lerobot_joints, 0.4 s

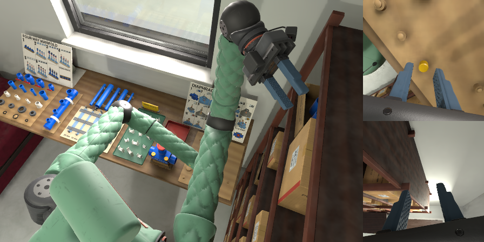R joints 87 -10 -2 105 40 90 73, 423 -307 1091, -63 -76 -13, 4 -20 98, 40. L joints 71 14 -111 101 -115 71 -34, 574 -130 35, 0 0 -100, 77 -63 0, 32. Torso joints 840. Base. Camera 46 -250 1482, 49 23 -84, 44 -90 1
{"right_j1.pos": 86.6, "right_j2.pos": -9.8, "right_j3.pos": -2.1, "right_j4.pos": 105.3, "right_j5.pos": 39.8, "right_j6.pos": 89.5, "right_j7.pos": 72.7, "right_grip.pos": 37, "left_j1.pos": 70.6, "left_j2.pos": 13.5, "left_j3.pos": -110.5, "left_j4.pos": 100.7, "left_j5.pos": -115.3, "left_j6.pos": 70.5, "left_j7.pos": -34.2, "left_grip.pos": 29, "t1.pos": 840.1, "forward.pos": 0.0, "left.pos": 0.0, "turn_left.pos": 0.0}

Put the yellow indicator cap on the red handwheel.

{"right_j1.pos": 86.6, "right_j2.pos": -9.8, "right_j3.pos": -2.1, "right_j4.pos": 105.3, "right_j5.pos": 39.8, "right_j6.pos": 89.5, "right_j7.pos": 72.7, "right_grip.pos": 37, "left_j1.pos": 69.3, "left_j2.pos": 13.1, "left_j3.pos": -111.1, "left_j4.pos": 99.0, "left_j5.pos": -116.3, "left_j6.pos": 69.5, "left_j7.pos": -34.7, "left_grip.pos": 29, "t1.pos": 840.1, "forward.pos": 0.0, "left.pos": 0.0, "turn_left.pos": 0.0}
